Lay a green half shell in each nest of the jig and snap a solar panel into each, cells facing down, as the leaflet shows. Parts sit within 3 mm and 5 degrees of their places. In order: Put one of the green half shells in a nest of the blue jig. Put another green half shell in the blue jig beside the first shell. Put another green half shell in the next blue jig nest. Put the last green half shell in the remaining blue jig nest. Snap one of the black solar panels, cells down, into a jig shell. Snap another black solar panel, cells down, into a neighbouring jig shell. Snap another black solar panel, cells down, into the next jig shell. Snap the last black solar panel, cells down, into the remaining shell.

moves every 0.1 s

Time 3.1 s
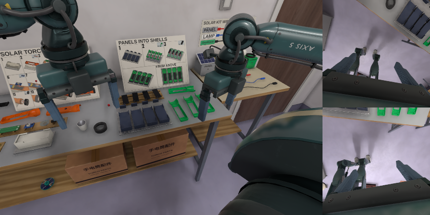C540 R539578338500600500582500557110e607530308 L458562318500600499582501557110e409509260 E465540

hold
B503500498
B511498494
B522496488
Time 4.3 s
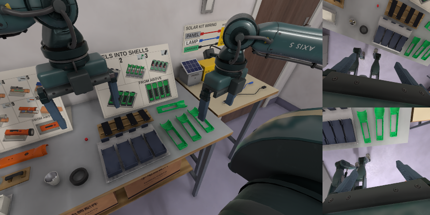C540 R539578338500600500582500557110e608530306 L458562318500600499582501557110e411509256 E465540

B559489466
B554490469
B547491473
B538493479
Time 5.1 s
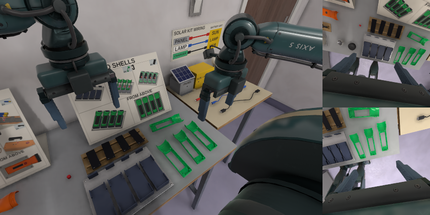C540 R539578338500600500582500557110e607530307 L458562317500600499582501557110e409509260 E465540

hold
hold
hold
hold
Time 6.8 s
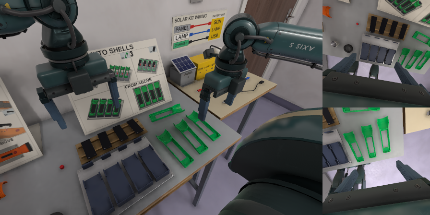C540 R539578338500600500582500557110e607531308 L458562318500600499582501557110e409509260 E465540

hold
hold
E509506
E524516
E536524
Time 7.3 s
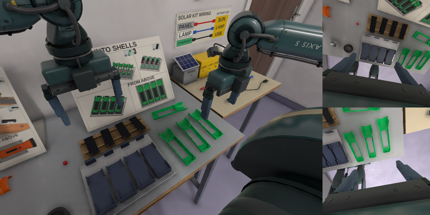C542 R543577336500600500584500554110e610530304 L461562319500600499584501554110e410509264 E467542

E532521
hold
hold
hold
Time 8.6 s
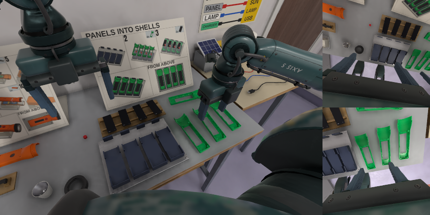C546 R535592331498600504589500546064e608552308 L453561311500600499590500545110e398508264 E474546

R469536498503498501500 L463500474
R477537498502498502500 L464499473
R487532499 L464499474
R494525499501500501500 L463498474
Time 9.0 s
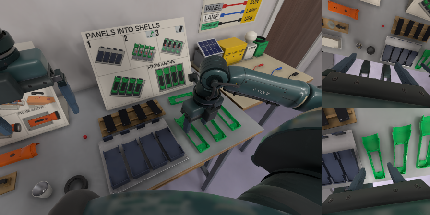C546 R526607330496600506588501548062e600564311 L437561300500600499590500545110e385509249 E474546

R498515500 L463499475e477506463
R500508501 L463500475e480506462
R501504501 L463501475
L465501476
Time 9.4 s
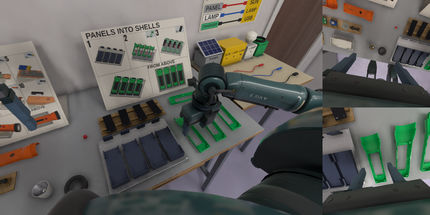C546 R526610330496600507588501548062e601565310 L421561289500600499590500545110e375513232 E474546

L471500479
L479499484
L486499490
L492500495
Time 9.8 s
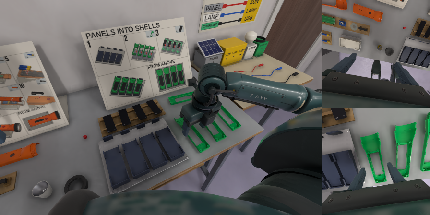C546 R526610330496600507588501548062e601565310 L413560283500600499590500545110e371517221 E474546

L497500498
hold
hold
R500508501
R500516502500499500500
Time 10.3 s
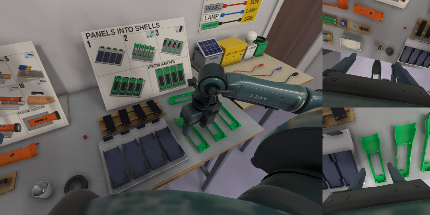C546 R526611331496600507588501548062e601566310 L412560282500600499590501545110e371517221 E474546

R500517502
R500513501500500499473
R500508501
R500504500500500500500
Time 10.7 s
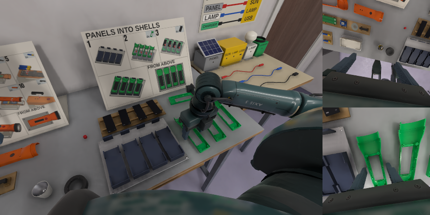C546 R526617331497600506587500549051e600568309 L412560282500600499589501545110e371517221 E474546

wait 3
R500501500500500500491
hold
hold
R499488499
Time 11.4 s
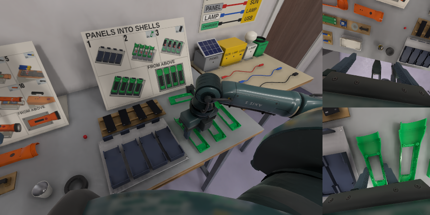C546 R526617331496600506587500549041e601568309 L412560282500600499590501545110e371517221 E474546

R497476497
R485469493
R470470489499501500500e466511524
R457480484498501499500e454509532
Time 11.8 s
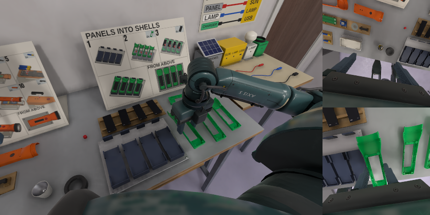C546 R517604327496600506588500548041e593569315 L412560282500600499590501545110e371517221 E474546

R451492480498501499500e448504532
R450497478e448497529
R451498479499501500500e449490526
R452500480498501500500e449485523
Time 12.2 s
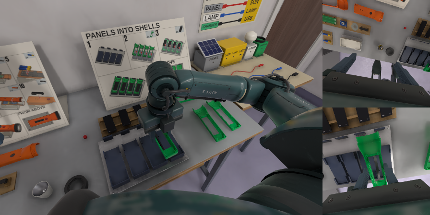C546 R495603318498600504589500547041e570568329 L412560282500600499590501545110e371517221 E474546

R453502480498501500500e450482519
R451501479498501500500e446478515
R450499478498501500500e445481509
R452499480498501500500
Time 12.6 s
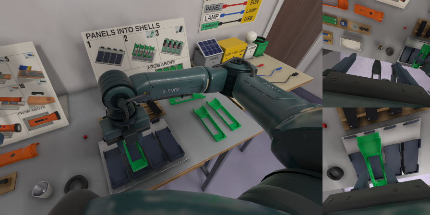C546 R474604309500600501589500545041e547560335 L412561282500600499589501545110e371517221 E474546

R456501482
R470508487
R483513493500501501500
R493513497
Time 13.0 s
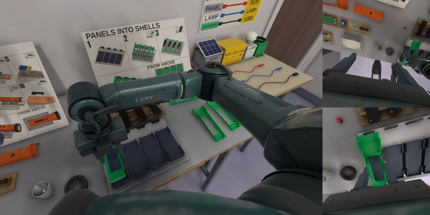C546 R462607304500600501590500544041e531561333 L412561282500600499590501545110e371517221 E474546

R499508500
R500504501
hold
R500500500
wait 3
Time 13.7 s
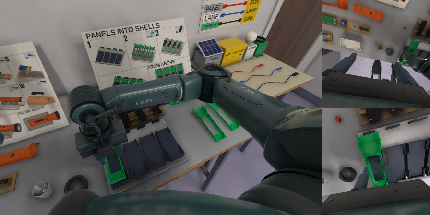C546 R462609304499600501590500544041e532563333 L412561282500600499589501545110e371517221 E474546

R501500501
R502501502
R501504502
R500508501
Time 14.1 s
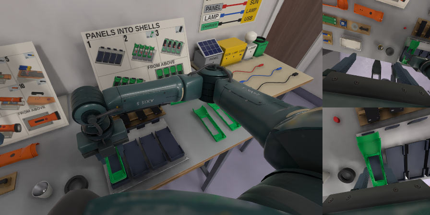C546 R462610305499600501590501544041e532563333 L412561282500600499589501545110e371517221 E474546

R500509501
R500508502
R500507502
R500506501
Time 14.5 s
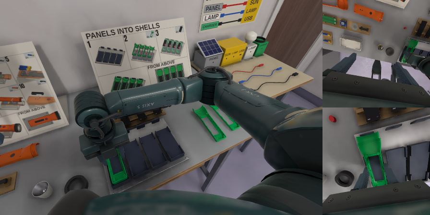C546 R462614305499600500590500544041e533564332 L412561282500600499589501545110e371517221 E474546

R500503500
hold
hold
R500501500500500500514
R500501500500500500509
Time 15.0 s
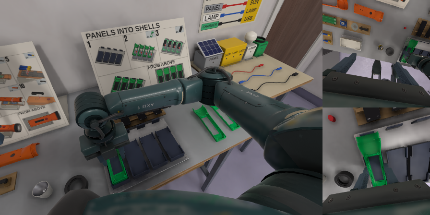C546 R462614305499600500590500544047e533565332 L412561282500600499589501545110e371517221 E474546

hold
hold
R500494500
R501485500
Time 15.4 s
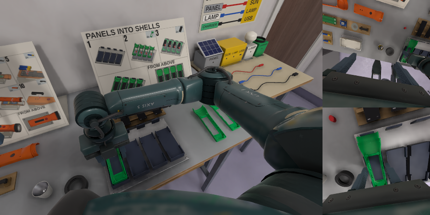C546 R462612305499600500590500544050e533564332 L412561282500600499589501545110e371517221 E474546

R508480504
R521481510
R533487516501500500512
R542495520501501500500
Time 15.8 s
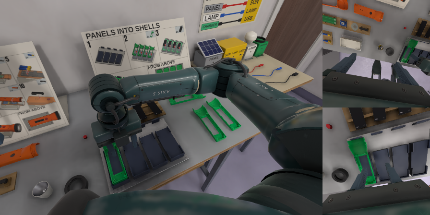C546 R473606311499600502590500544057e541560335 L412561282500600499590501545110e371517220 E474546

R545500521501501500500
R548500521501501500500
R548499520501501500500
R548498520501501500500
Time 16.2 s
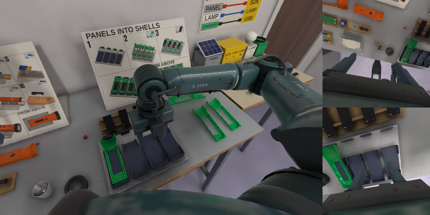C546 R494605320498600503591500542062e565557334 L412561282500600499590501545110e371517220 E474546

R545498520501501500500
R544500520501501500500
R545501519501501500500
R548500519501501500500
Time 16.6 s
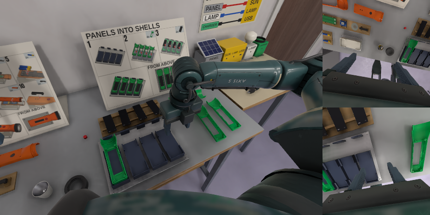C546 R514605328497600505591500541062e588553325 L412561282500600499590501545110e371517220 E474546

R549499520501501500500
R548500520501501500500
R545501519501501501500
R543502519502501501500
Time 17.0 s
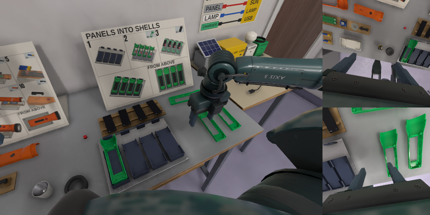C546 R534605337496600506592501540062e606546311 L412561282500600499589501545110e371517220 E474546

R536505516501501500500
R524510511
R513512506
R505510503
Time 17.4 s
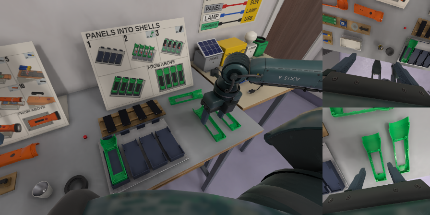C546 R544609341496600507592501539062e612542304 L412561282500600499589501545110e371517220 E474546

R502506501
hold
hold
hold
R500508501
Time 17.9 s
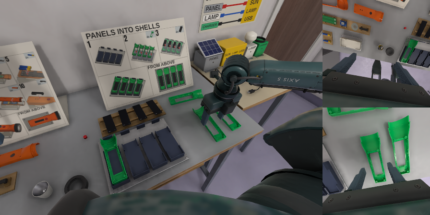C546 R544611341496600507592501539062e612543304 L412561282500600499589501545110e371517221 E474546

R500516502
R500517501500501500500
R500512501500501500473
R500507501
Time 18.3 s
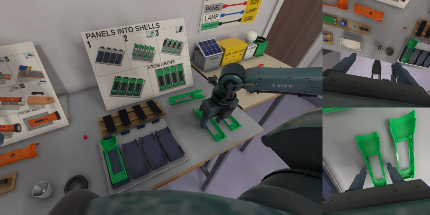C546 R544617342497600507592500538054e611544305 L412561282500600499590501545110e371517221 E474546

R500504501
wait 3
R500500500500500500491
hold
hold
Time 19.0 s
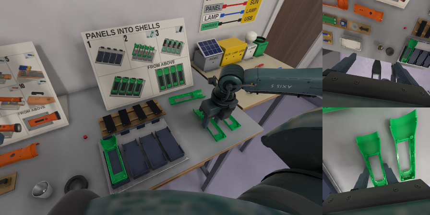C546 R544617342497600507592501538041e611545305 L412561282500600499590501545110e371517221 E474546

R499487499
R494473497
R480468492500499499500
R466472487499499499500
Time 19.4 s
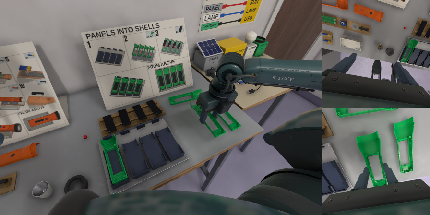C546 R538607340497600507592500539041e610544307 L412561282500600499589501545110e371517221 E474546

R457483483498499499500
R451493479e466515534
R451500476499499500500e461514533
R452501476498498500500e457513531
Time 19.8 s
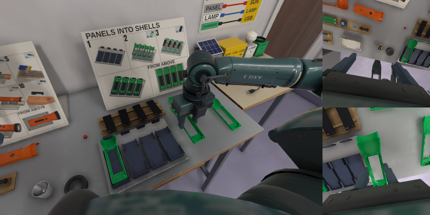C546 R518604330498600505591500540041e596550320 L412560282500600499589501545110e371517221 E474546

R450499475
R449497475498499500500
R451498475
R452500476499499500500
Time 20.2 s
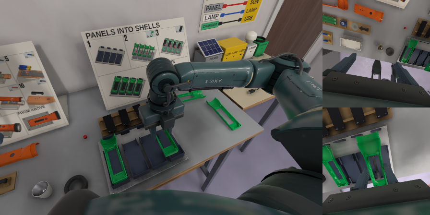C546 R496603319499600502591500542041e573556332 L412560282500600499589501545110e371517221 E474546

R451501479499498500500
R453501482498499500500
R464508486
R480514492
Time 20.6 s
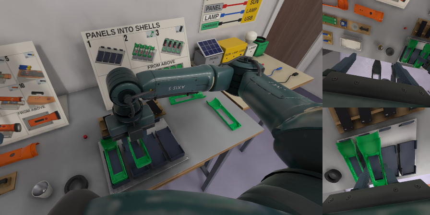C546 R478605312500600500590500543041e551559335 L412560282500600499589501545110e371517221 E474546

R491513496500499500500
R497508499
R499504499
hold
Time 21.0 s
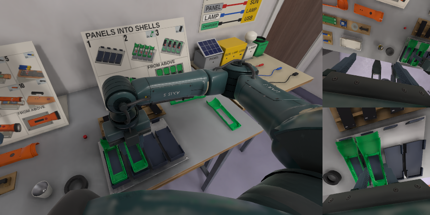C546 R477608311500600500590500544041e548561335 L412560282500600499590501545110e371517221 E474546

hold
R500505501
R499509501
R499510501500501500500
R499508501
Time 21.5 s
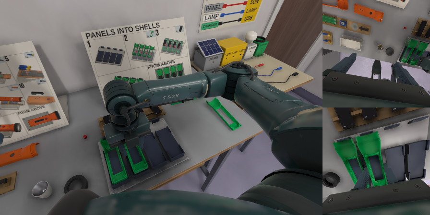C546 R476611312500600500590500543041e548563334 L412560282500600499589501545110e371517220 E474546

R499506501
R499505500
R500504500
hold
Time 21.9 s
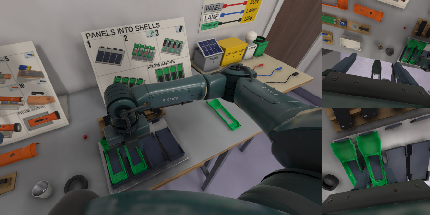C546 R476613312499600500590500543041e548563334 L412560282500600499589501545110e371517221 E474546

hold
R500500500
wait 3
R500500500500500500514
R500500500500500500509
hold
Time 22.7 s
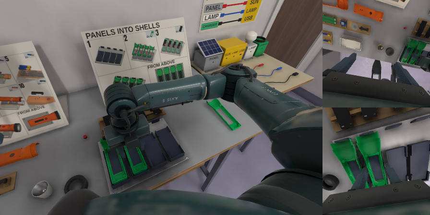C546 R476613312499600500590500543050e548563334 L412560282500600499589501545110e371517221 E474546

hold
R500497500
R499488501
R502481506500503500500
R511481517500511501500
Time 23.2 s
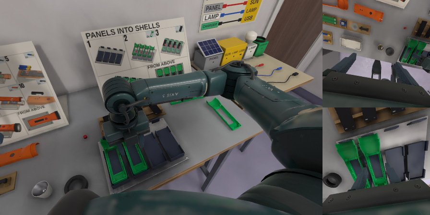C546 R476609313499600501591500541050e548561335 L412560282500600499589501545110e371517221 E474546

R521486529501520500512
R528492538501529500500
R530497541501534500500
R532499544501535500500
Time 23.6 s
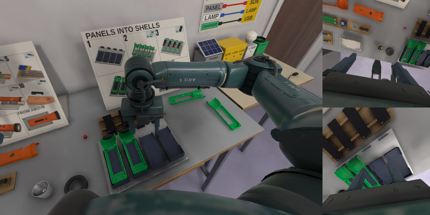C546 R487605328499600502600501503062e562558334 L412560282500600499590501545110e371517221 E474546

R533499546502535500500
R533499544502535499500
R532499542501535499500
R532502544501535499500
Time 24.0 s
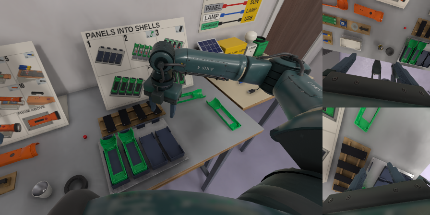C546 R501604348502600503587500451062e574556331 L412560282500600499589501545110e371517221 E474546

R531504545502534499500
R530503544502534499500
R529502543501534499500
R529503542501532498500
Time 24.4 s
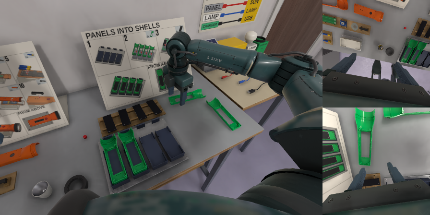C546 R515606367505600503550500414062e579555330 L412560282500600499589501545110e371517221 E474546

R526505537501526498500
R519509526501515499500
R510511514501506500500
R504510506
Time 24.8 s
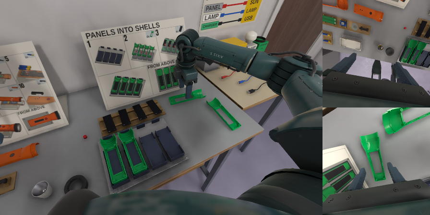C546 R524609379507600502526500403062e578555330 L412560282500600499589501545110e371517220 E474546

R500506502
hold
hold
hold
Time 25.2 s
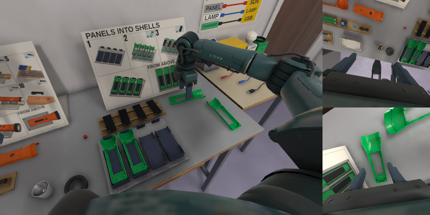C546 R524611380507600502526500403062e578556330 L412560282500600499589501545110e371517221 E474546

R503508498
R505515497500499500500
R504516497
R502512499500500500473
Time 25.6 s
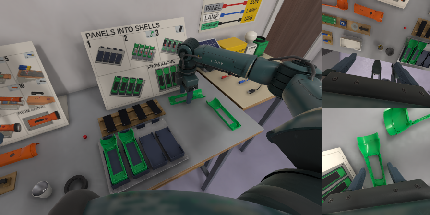C546 R525616378507600502527500404062e579557329 L412560282500600499590501545110e371517221 E474546

R501507500
R500503500
hold
hold
hold
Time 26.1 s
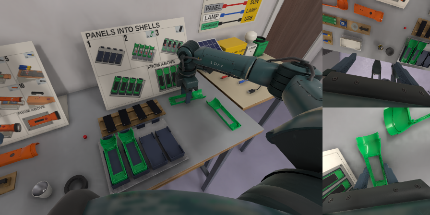C546 R525617379507600502526500404041e579558329 L412560282500600499590501545110e371517221 E474546

R499488498500500500491
R497475495500498500500
R491467487500488500500
R485468477499476501500
